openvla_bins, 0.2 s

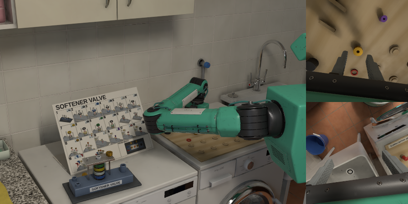R 807 -20 1882, -2 93 36, -97 8 -25, 110. L 213 114 1930, -2 93 37, 85 21 -48, 42. Base. Camera 869, 2 -93 -37

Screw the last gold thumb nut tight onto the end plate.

128 128 128 128 128 128 255 130 135 130 128 128 128 97 128 128 128
